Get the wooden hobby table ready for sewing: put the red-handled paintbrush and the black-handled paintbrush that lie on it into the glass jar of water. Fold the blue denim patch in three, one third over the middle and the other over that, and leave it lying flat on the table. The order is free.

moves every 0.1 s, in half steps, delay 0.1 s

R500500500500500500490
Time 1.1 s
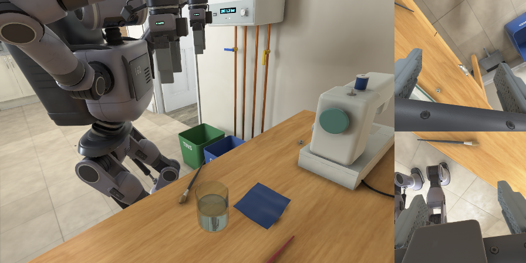C528 R482536383499600500491500400094e414497366 L500534460499600500510500599094e470494525

R500508500502504499500
R501520502505512497479
R502540501511524493500
R504560501516536488486
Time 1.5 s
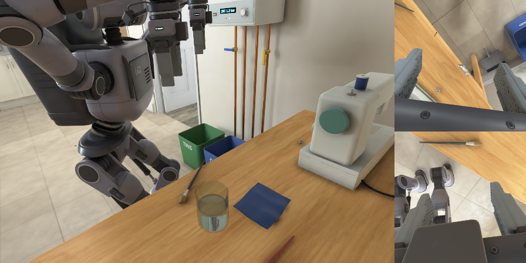C528 R482539383501600502484503401073e414498365 L500534460499600500510500599094e470494525

R504574501519544485500
R506582502522548484490
R506584502522550484500
R506584500522550484489
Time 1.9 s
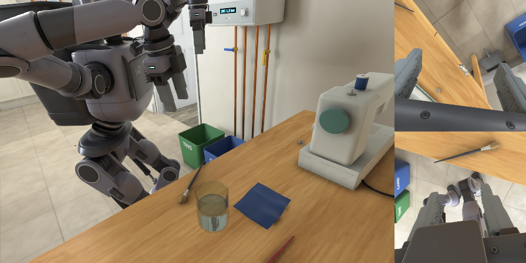C528 R483556384516598514453520414052e407511356 L500534460499600500510500599094e470494525

R504572499519542487500
R504552501516532490500e482578482
R505542504511526493500e476522497
R503538503511524493500e469482507
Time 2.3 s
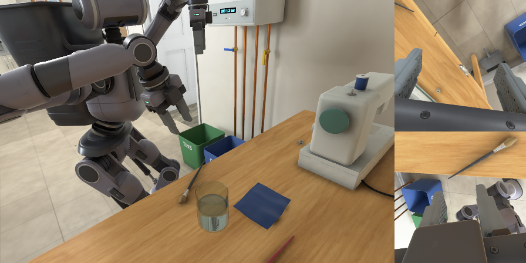C528 R485571384530593521433536435041e402531349 L500534460499600500510500599094e470494525

R505544497511528493500
R514558494514538494500
R528562492516546496500
R541550489510546503500
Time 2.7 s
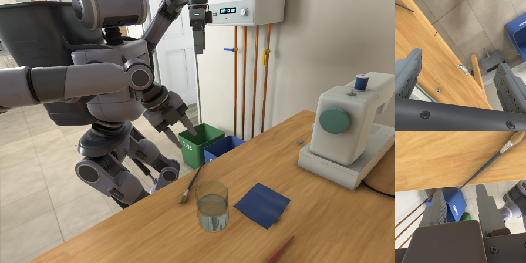C528 R486580384539590520423544453041e396528351 L500534460499600500510500599094e470494525

R550536488506542508500
R551528484505538512500e573648487
R547524483505534512500e579646507
R548518487503530511500e580608520
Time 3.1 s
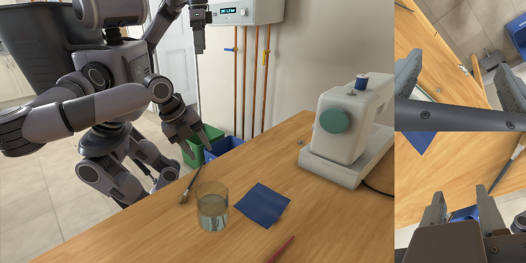C528 R498590381539591512410541486041e408548348 L500534460499600500510500599094e470495525

R550522486502534515500e584576527
R564524482502544520500
R577528480504550522500
R581530481506552523500
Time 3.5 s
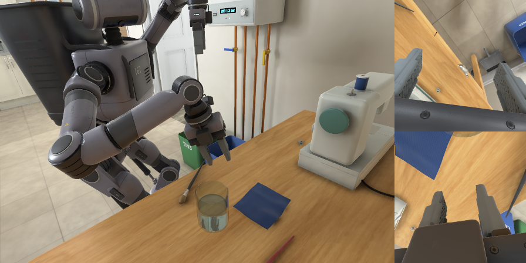C528 R511595378529596504405528515041e427567354 L500534460499600500510500599094e470494525

R579532482506552523500
R579532482504552522500
R577528481502550520500
R568524483503544518500
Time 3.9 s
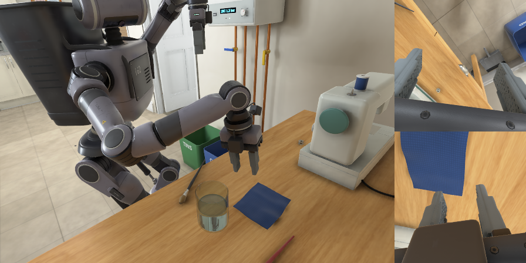C528 R528602374512599500415510552041e450570366 L500534460499600500510500599094e470494525

R558522486504540516500
R547518489503530511500
R531512493500520506500
R516506494499510502500
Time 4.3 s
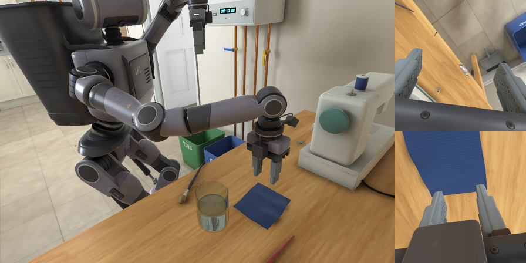C528 R539606372501600500430500572041e467563380 L500534460499600500510500599094e470494525

hold
hold
R501500498
R501502498 L500502500500502500500
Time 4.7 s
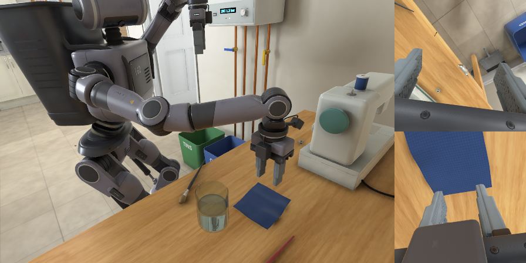C528 R541607371500600500434500575041e470560383 L500534460499600500510500599094e470494525

R502516499500502500500 L504510501504512493500
R504534501 L508522502510526482496
R506548502 L512536502517546472500
R506552500 L516546501524562463493e489488503
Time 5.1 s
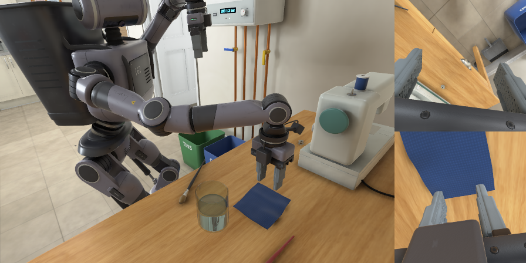C528 R541612371500600500434500575041e471561384 L501537461509600504524494597094e470494525

R506544502 L519550499527570460500e488486507
R504532501 L519550499526574462500e491488510
R502524501 L518550497526576464497
R500518500500502500500 L516548494525576466494
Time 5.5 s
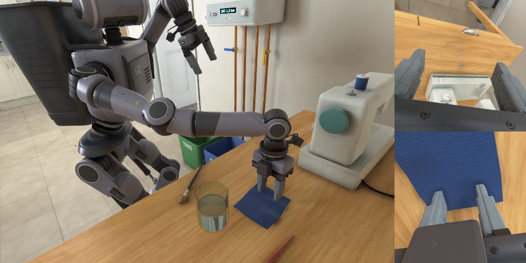C528 R542621371500600500434500575041e472562388 L505548461542591509565464567084e468492526

R500510506500508500500 L515548492524574468500
R499504516500514500497 L513550491521570471497e505498518
R497502530500526500500 L511550491518568474500e505498518
R497502545500540500500 L511550491516566476500e510504522
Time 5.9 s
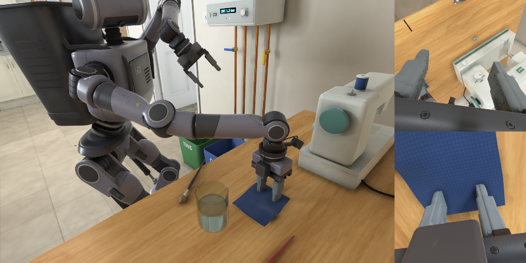C528 R542623373500600500438500579041e472564388 L507558459562579496577441523078e469491530

R497502558502550501509 L509552490511560476500e515510519
R497502564502556501500 L507550490509556478495e518514516
R499502566502558501500 L507548490509554476500e522518511
R498502568502558501500 L507550490510550474497e525524506
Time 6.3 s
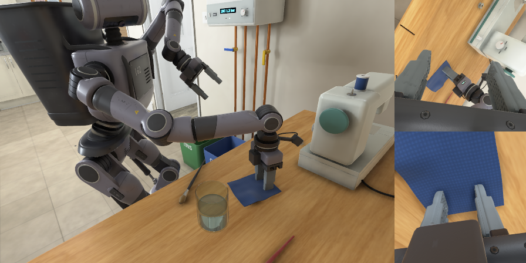C528 R542623385500600500470500596038e469571388 L509569457568568471565427481073e472493534

R496502568501558502500 L507550490509546471500
R496502568501558502500 L507550492509542469497
R498502568502558501500 L507550492509538469500
R498502568502558501500 L507548492510536467497
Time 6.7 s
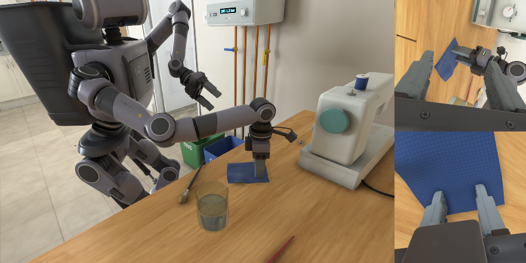C528 R541623400500600500514500599040e470575392 L511581455567556451537418457067e479500534

R498502568501560502500e507506525 L507548492510532466500
R499502566501558502500e508502521 L506548494511530464497e531558488
R498502560502552501500e507504525 L506548494512528460500e535572496
R496502553502546501500e506504523 L508548494513524458500e537582503
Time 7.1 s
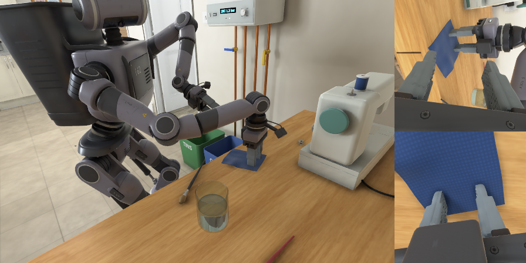C528 R541623416500600500560500580040e471577398 L512593453566541437498417444061e486512532

R498502541502536501500e505502518 L508550494516522455500e533590508
R499502525500524500500 L506550495519522451495e527592514
R500502513 L505548497522520448500e518590510
R501502504502502501500 L507550498525516445497e511586505
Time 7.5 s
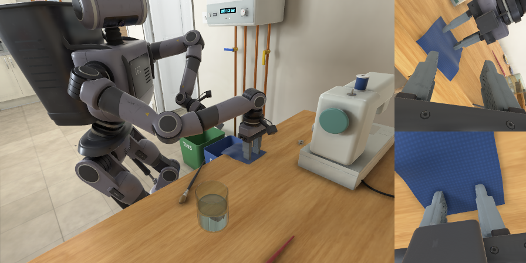C528 R540623424500600499577500564040e472578402 L513604452566526429460433438056e493531534

Re499502502 L507550496528516444500e506584506
R501502498500500500500 L507550496532516443500e501580511
L505544497531514445500e497570510
L502538499527512452497e495558509
